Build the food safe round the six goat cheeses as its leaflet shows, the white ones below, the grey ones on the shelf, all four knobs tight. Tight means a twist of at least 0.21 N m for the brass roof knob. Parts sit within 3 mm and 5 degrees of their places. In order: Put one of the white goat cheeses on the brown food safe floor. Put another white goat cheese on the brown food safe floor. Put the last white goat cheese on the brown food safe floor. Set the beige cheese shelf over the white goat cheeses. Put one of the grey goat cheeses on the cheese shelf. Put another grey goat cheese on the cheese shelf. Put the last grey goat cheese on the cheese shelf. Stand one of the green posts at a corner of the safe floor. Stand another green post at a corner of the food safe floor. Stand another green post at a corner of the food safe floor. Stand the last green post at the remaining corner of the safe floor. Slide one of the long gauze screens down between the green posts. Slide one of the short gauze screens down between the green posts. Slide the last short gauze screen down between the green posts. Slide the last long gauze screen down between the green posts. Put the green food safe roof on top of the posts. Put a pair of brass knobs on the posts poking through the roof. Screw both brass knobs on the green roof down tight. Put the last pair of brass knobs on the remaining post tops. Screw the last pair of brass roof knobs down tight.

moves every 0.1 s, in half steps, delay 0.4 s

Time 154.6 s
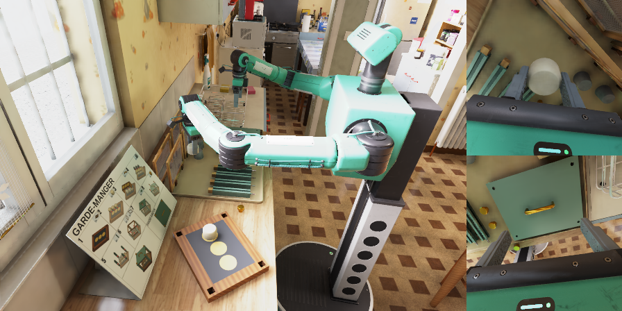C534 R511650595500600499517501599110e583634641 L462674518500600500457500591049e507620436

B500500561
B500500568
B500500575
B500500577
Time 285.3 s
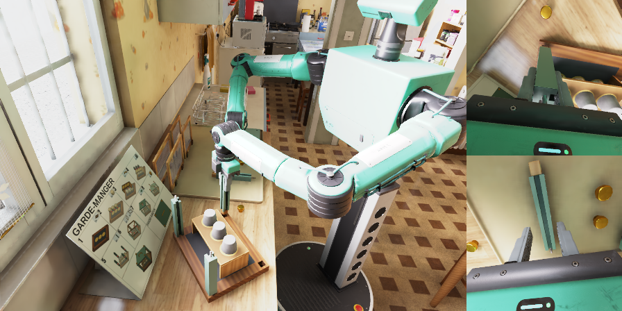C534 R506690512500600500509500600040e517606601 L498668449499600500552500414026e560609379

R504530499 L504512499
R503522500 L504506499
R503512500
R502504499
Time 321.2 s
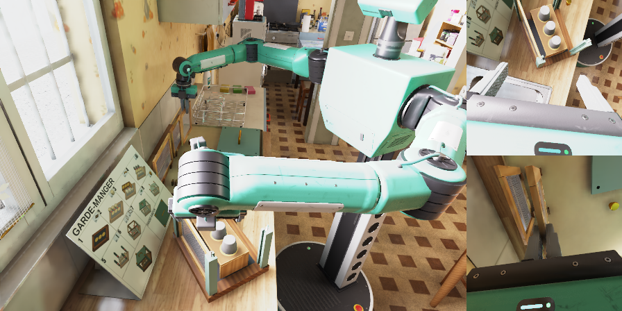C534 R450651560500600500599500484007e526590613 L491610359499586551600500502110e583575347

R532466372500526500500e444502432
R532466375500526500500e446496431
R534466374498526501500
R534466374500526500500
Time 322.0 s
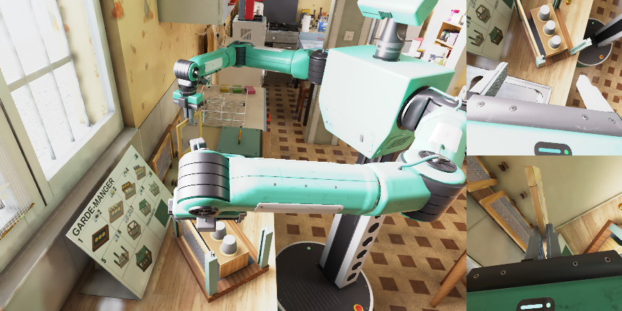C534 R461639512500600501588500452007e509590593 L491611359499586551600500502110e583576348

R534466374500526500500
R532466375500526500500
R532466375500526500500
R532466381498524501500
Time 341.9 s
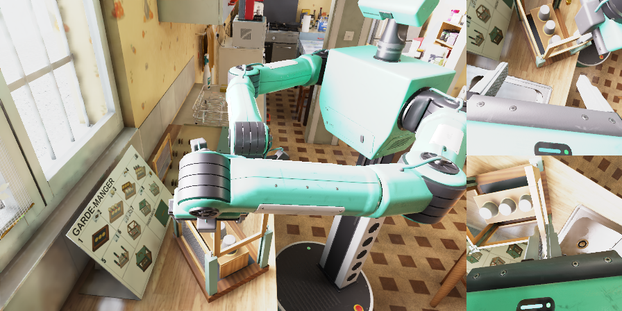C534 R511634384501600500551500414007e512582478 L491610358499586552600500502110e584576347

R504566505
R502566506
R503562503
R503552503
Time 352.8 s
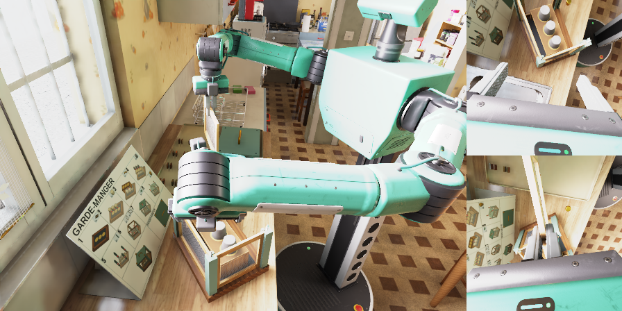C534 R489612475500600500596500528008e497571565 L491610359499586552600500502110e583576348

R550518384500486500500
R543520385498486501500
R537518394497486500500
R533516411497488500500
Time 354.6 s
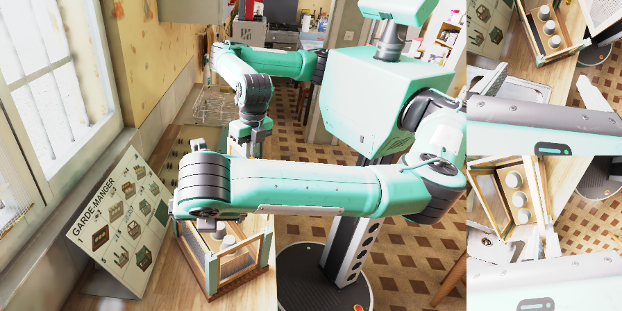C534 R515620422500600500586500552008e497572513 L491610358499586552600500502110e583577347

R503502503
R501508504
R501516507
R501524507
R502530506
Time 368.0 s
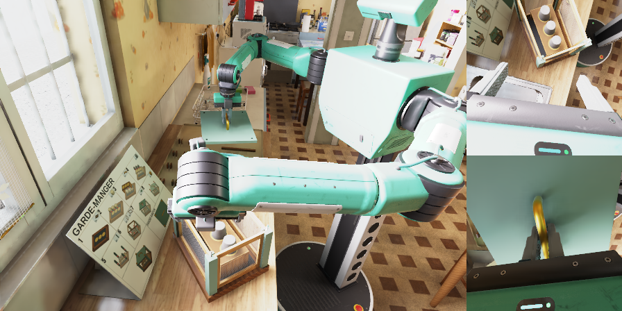C534 R498647530500600501599500513012e531585617 L491610359499586551600500502110e583577348

R508496372498486501500e428496375
R501496372499486498500e440500373
R494496370499486498500e450502363
R490496371498488501500e462502368
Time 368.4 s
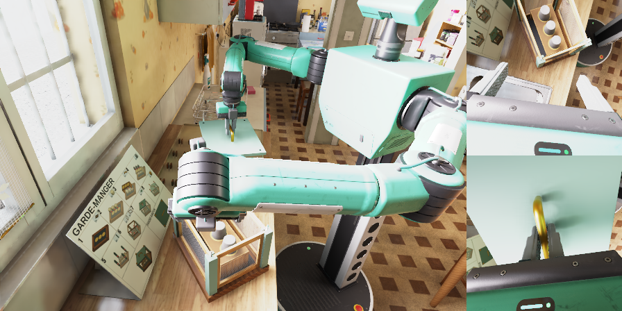C534 R503646499499600501597500524012e506583588 L491610359499586551600500502110e583577348

R487496371498488501500e472502368 Le489496509
R487494374498488501500e482502367
R486494372498488501500e490504368
R485496375498488501500e498508372
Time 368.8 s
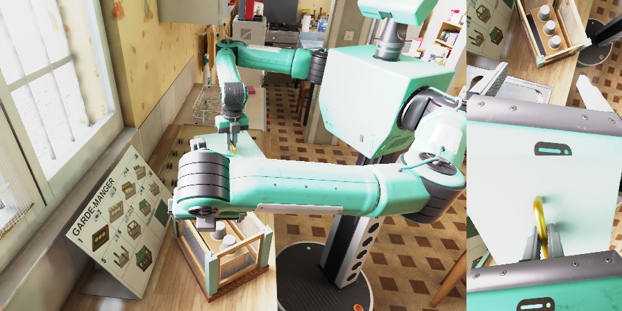C534 R503646475500600501595499532012e497583568 L491610359499586551600500502110e583577347

R484496373498488501500e508508372
R484496376498488501500e517506375
R487496386498488501500e521506384
R488494406498490501500e524504403
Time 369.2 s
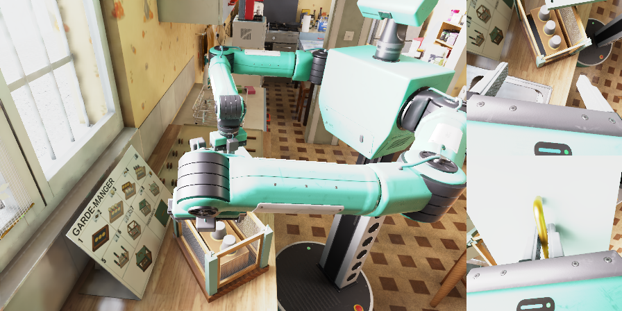C534 R500646448500600501592500540012e492583540 L491610359499586551600500502110e584576347

R491494435498494501500e521504428
R492496462498496501500e516504453
R494496487e506502479
hold
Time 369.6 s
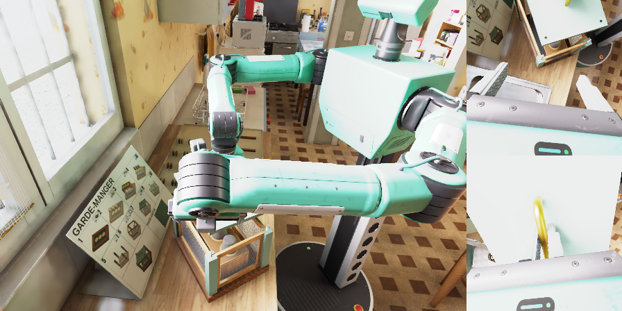C534 R497646421500600501587500548012e495584514 L491610358499586552600500502110e584576347

hold
R498494504
hold
R501498504
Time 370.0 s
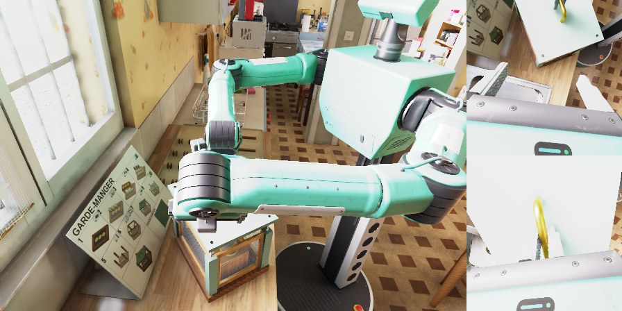C534 R496646410499600501586500552012e499585504 L491610358499586552600500502110e584576347

R504502507
R503510510498498501500
R503516510
R504520507
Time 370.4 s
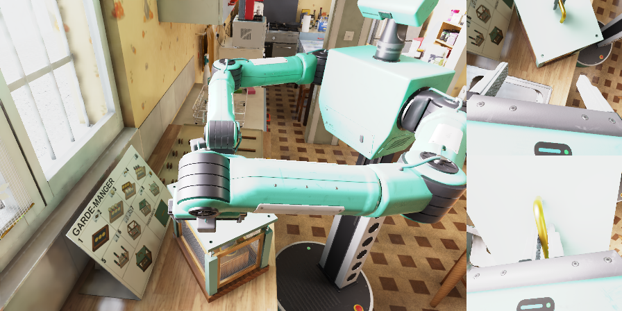C534 R495646410499600501586500552012e499585504 L491610358499586552600500502110e584576347

R504518505
R503516503
R503512503
R503510503
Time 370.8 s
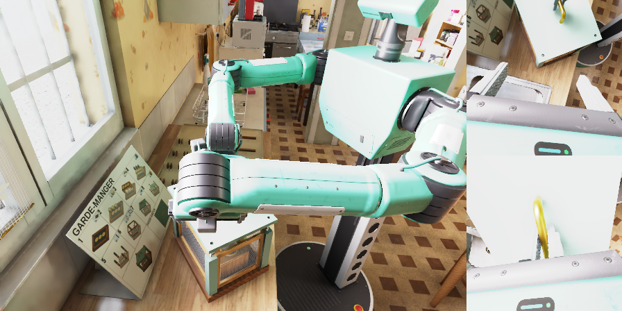C534 R496649412499600500585501552012e498587505 L491610358499586552600500502110e584576347

R501512504
R501514504500498500500
hold
hold
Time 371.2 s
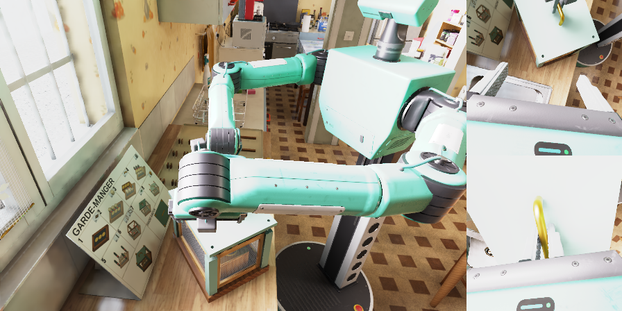C534 R496652411498600500585501552012e498588505 L491610358499586552600500502110e584576347

R501510504
R501504504
R503498503
R503492503
R501492502503502500500
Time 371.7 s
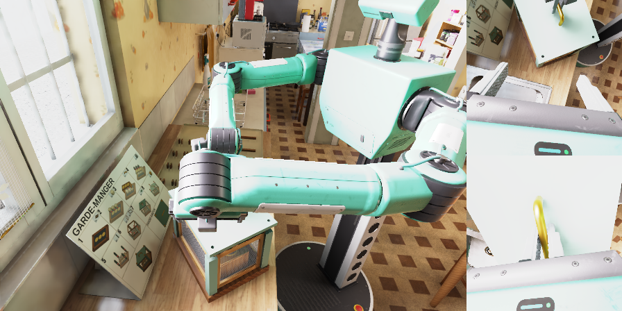C534 R496652411498600500585502553012e498588505 L491610359499586552600500502110e583576348

R499492498
R502500499
R501508502500502500500
R501514502
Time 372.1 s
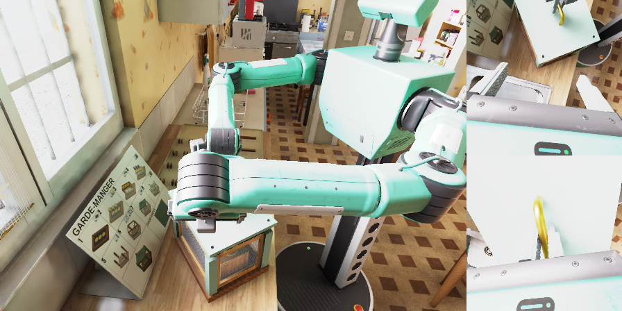C534 R495652411498600500585501553012e498588505 L491611358499586552600500502110e584576347

R500512503
R501508504
hold
R503498503
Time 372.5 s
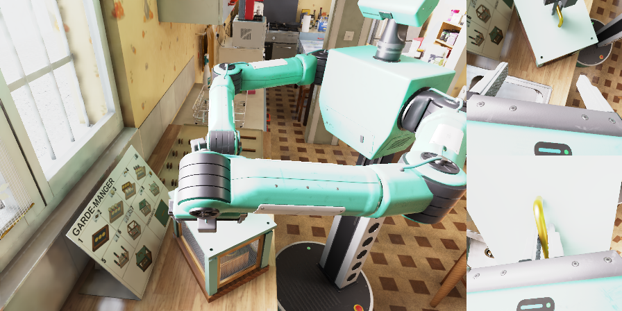C534 R495654410498600501586501552012e499589503 L491610358499586552600500502110e584576347

R503496503
hold
hold
hold
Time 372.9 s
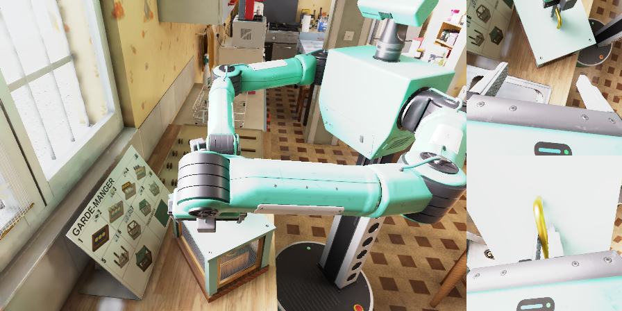C534 R495656410498600501586501552012e499590503 L491610358499586552600500502110e584576347

hold
R502494506
R501494507
R501494507
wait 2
R503498503
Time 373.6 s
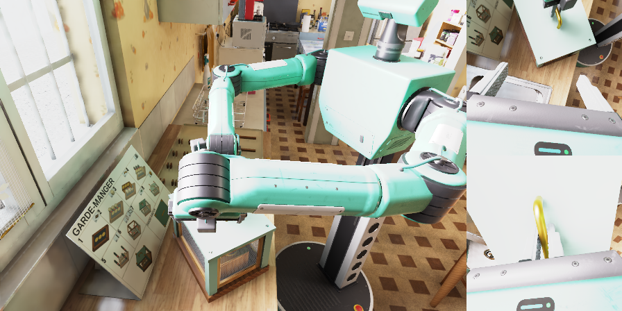C534 R495656411498600501586501552012e499590504 L491610358499586552600500502110e584576347

R503500503
R503504503
R503506503
R503504503
R501504504
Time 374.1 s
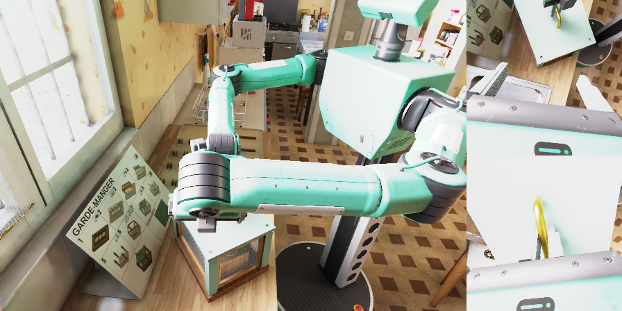C534 R495656411499600501586501552012e499590504 L491610358499586552600500502110e584576347

hold
hold
hold
R503506503500498500520
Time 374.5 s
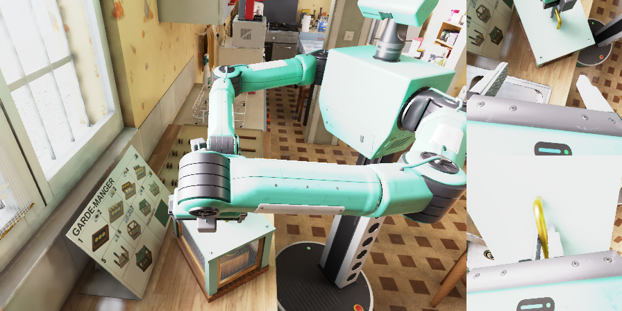C534 R495657411498600501586501552012e499591504 L491610358499586552600500502110e584576347

hold
hold
hold
hold
hold
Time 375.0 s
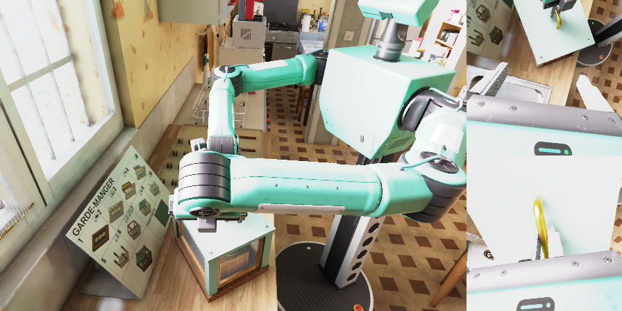C534 R495657411498600501586501552013e499591504 L491610358499586552600500502110e584576347

R501494504 L505498512498502501460
R500486503 L509498524497506503460
R501472504 L517498546495512507460
R502458509 L526498569493518511468
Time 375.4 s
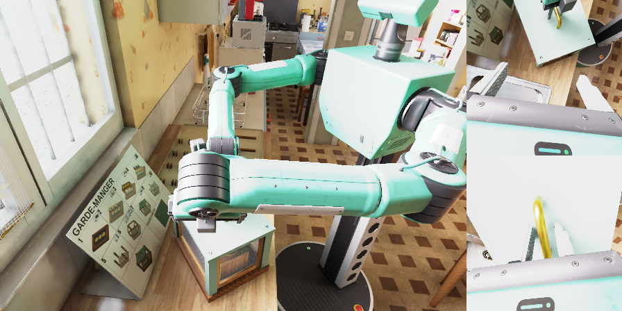C534 R495658411498600501585501552032e499591504 L491610358499586552600500502110e584576347

R505448525500494500500 L535498590492524512500
R507448546500486500500 L540496609489530515500
R508458573499476498514 L543496622487534516500
R512474599499466498500 L542498623487534516500
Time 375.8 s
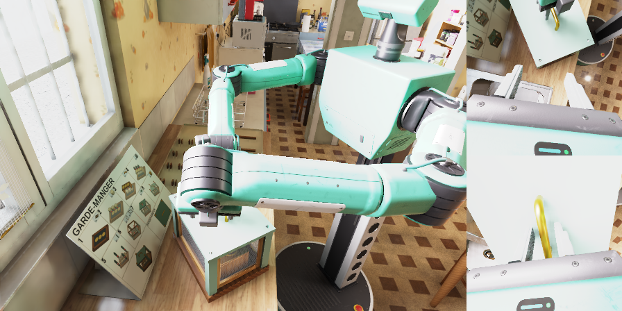C534 R495656411498600501585501552032e499590504 L492610363499587550600502497059e586576345

R514488618500460500500 L542498623489536515500
R514494628502456499500 L542498621489536515500
R515498632502454499500 L544498619490536513500
R518498633502454499500 L545498618490536513500
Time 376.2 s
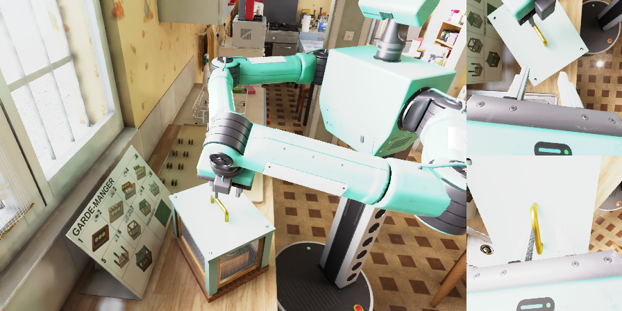C534 R497645422498600500578501563046e494584519 L502611387500591542596513473046e592575342

R518500633502454499500 L541508613489536512500
R517500631502454499500e518494620 L538526603488536510500
R518500633503454497500 L534550589488536510500
R517500631503454497500 L528572572489536509500
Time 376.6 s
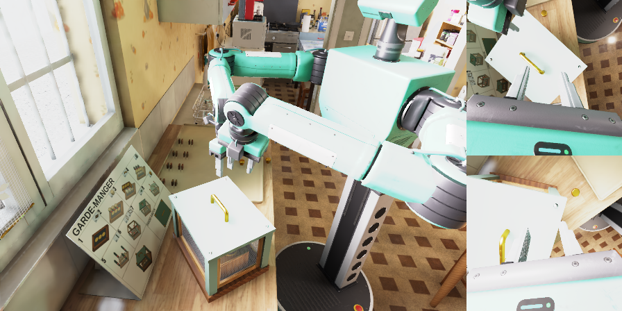C534 R499644448498600499554501584046e493583545 L510611412500594534584519448046e588573344

R515510625502456499500 L524592558489536509500
R510522619502454499500 L522606549489536509500
R504542608502454499500 L521614545488538507500
R496562599503454500500 L521616545489538506500
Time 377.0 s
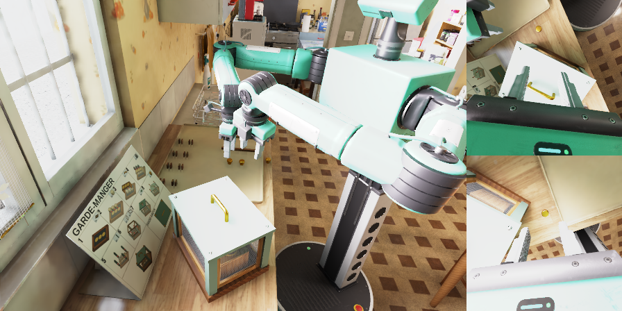C534 R503644476499600500523501597046e498583572 L518619433500597525565519427046e580575351

R491578590503454500500 L520614543489536506500
R495588585502454499500 L521614542489536506500e463544546
R503590583500456500500e549518556 L521614542488538505500e462546552
R517590584500456500500e549512553 L521612545488538505500e465554555
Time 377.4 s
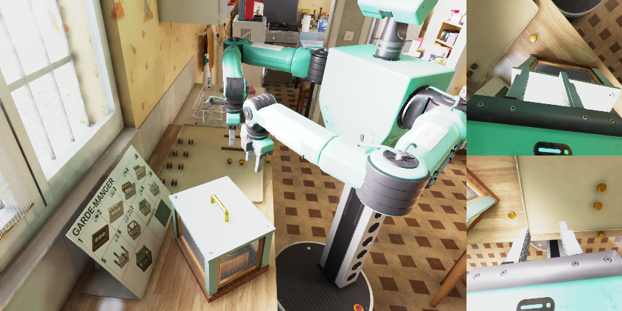C534 R504649498500600499494501600046e507585591 L521639442500599517545515412046e574582356

R528580581500460500500 L520606543490536503500e469554554
R536572572500466500500 L519596536491532502500e472546554
R532554554501474502500 L514572527491524502500
R524536535501482502500 L510550518494516502500
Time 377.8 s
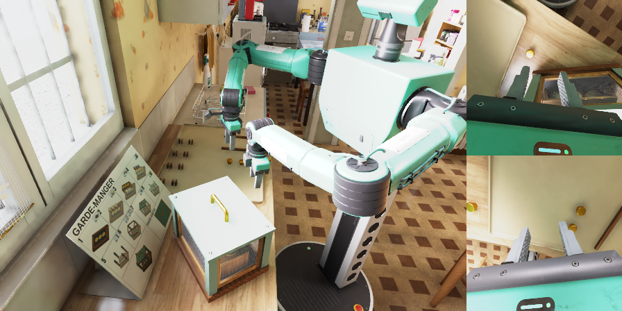C534 R503670518500600500458500591046e522590609 L525667453501600508515507401046e565595368

R515518519500490500500 L508528509498510501500
R509506505500496500500 L504510502
hold
hold
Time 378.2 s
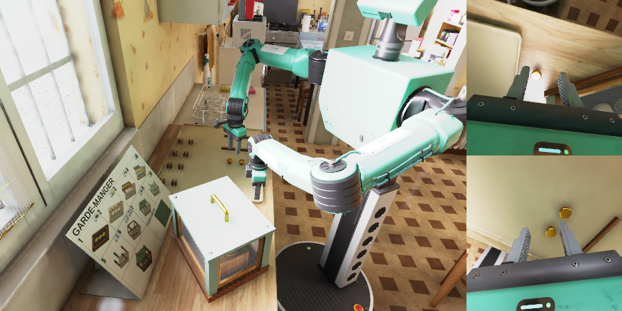C534 R509684532500600500438500579046e530592616 L528685460500600500494500400046e560603377

hold
hold
hold
R502498496 L503498497
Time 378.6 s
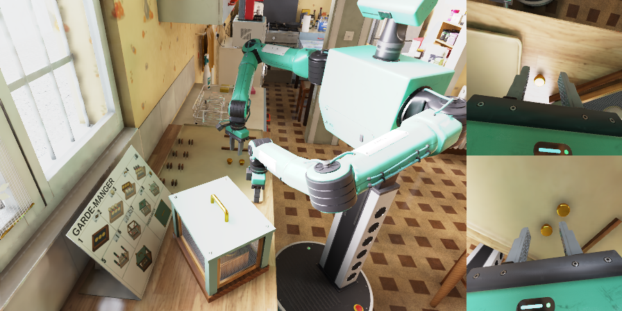C534 R510686534500600500436500577046e530592616 L528688461500600500491500400046e560604378

hold
hold
hold
R514500507 L493500504
R523504515 L480502511500502500500
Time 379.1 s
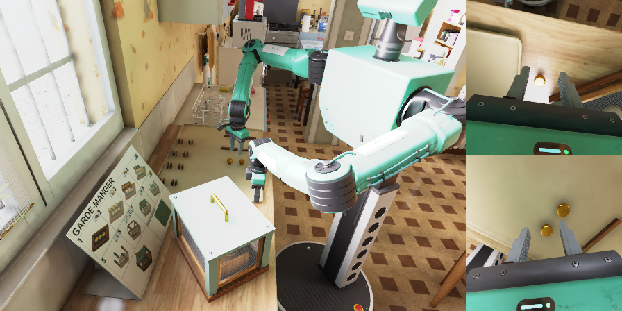C534 R510686534500600500436500577046e530592616 L528688461500600500491500400046e560604378

R535514523 L464506522500504500500
R540524529 L452510529498506501500
R533538525 L451518525498506501500
R521546513 L460526512500506500500
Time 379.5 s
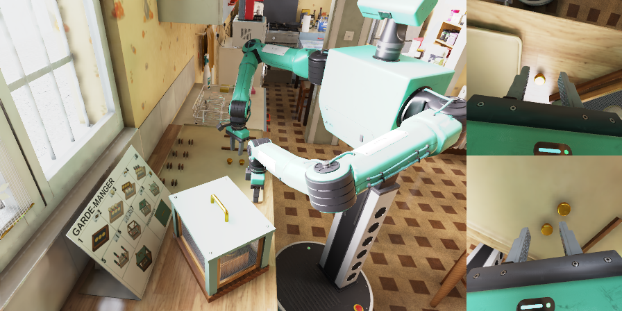C534 R511686534500600500436500577046e531592616 L527688461500600500491500400046e560604378

R511552504 L475536492
R504548499 L489542478
R503542497 L497546477
R504534499 L500542484
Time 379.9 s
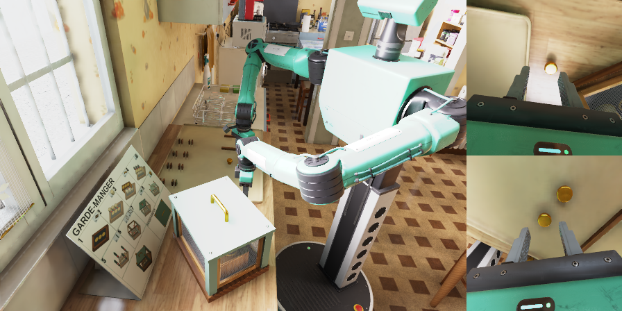C534 R518695540500600500436500577046e534593619 L516692467501600499487499401046e556607388

R504524502 L504538492
R501512502 L502532496
R502504499 L503522497
R503500497 L504514499
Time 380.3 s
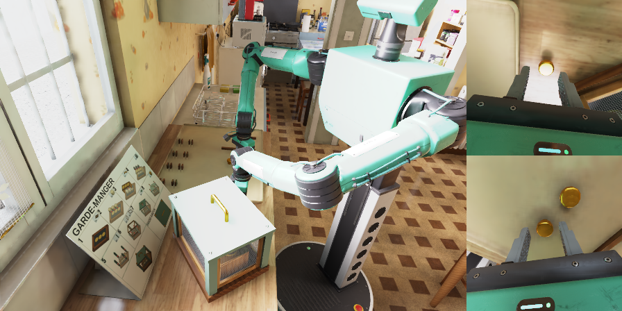C534 R518703540500600500436500577046e531596617 L514700463501600500486500401046e557611388

hold
L502500499
hold
hold
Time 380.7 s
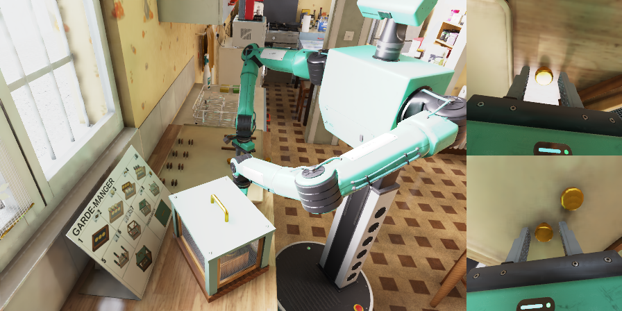C534 R518706540500600500436500577046e530597615 L514707462500600500486500401046e558616389

R502498499502500499460 L503498500500500500460
R503498497502500499460 L503498500500500500460
R503498497500500500469 L503498497500500500467
L503498497
hold
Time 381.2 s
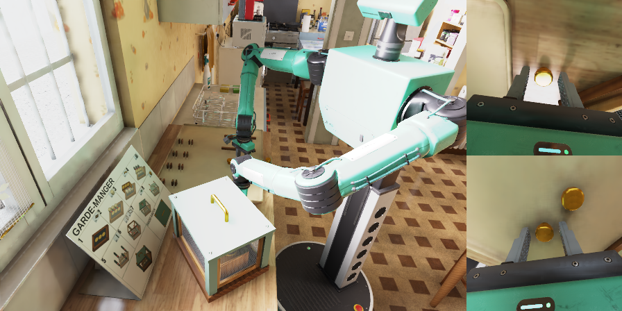C534 R518706540500600500436500577046e530597615 L514707462500600500486500401046e558616389

R503498500
hold
hold
hold
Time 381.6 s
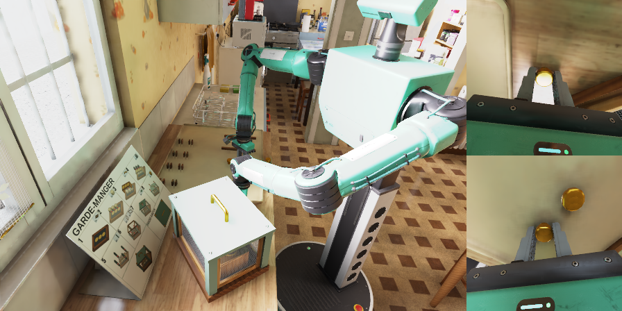C534 R518706540501600500436500577027e530598615 L514707462500600500486500401026e558616389

hold
L503496500
R503492500 L503490500
R503482500 L503482500
R503470497 L503468503
R503460497 L504456507
R502450499 L505446519
R503446500 L506448526
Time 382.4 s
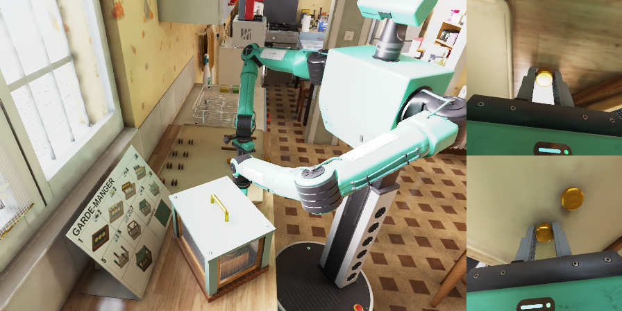C534 R518705540501600500436500577027e530597615 L514706462500600500486500401026e558615389

R503454500 L506456526
R502466499 L505470519
R503482497 L505484509
R503492497 L504494502
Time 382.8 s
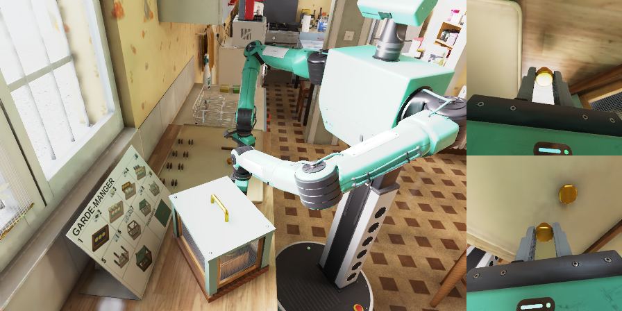C534 R518697540500600500436500577027e533595618 L514697465500600500486500401026e557611388

hold
hold
R494494489e484500487 L503484495501492502500
R483488476e472500479 L505464488500480503500
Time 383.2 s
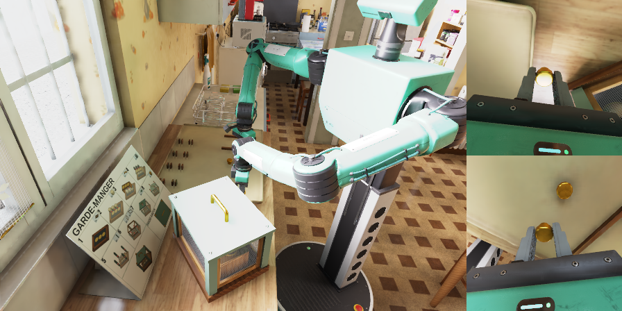C534 R518691540501600500436500577027e536592620 L515692469500600500486500401026e555608390

R468480454e456504466 L507438476500464500500
R457474435501498502500 L507416468500450500500
R446464415 L510394458499436498500e510438456
R443458402500498500500 L512378454499428498500e515432452
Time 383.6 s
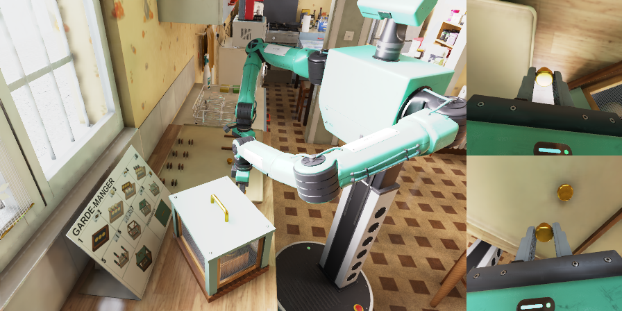C534 R517691539500600500436500577027e535592620 L515690468500600500490500400026e555608389

R449456397498496501500 L512372454500424500500e521434449
R455452392498496501500 L513372450500422500500e523434453
R460450391 L516386440500422497500
R460452391500498500500 L518408428500422497500
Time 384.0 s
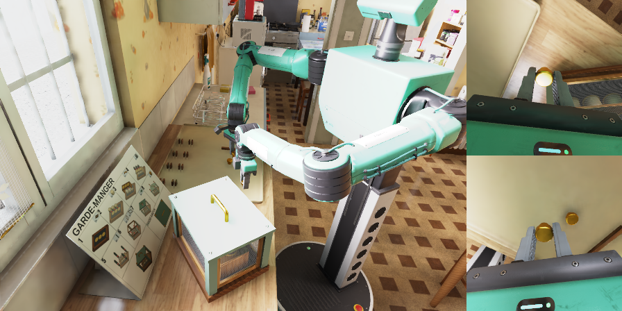C534 R505684521500600501435500576027e520593606 L516668460500600500536500407026e558595378

R454452390498496501500 L523436408499422498500
R451454393 L526462393499424498500
R448452393 L530480379502422499500
R448454393501498502500 L531492374502424499500
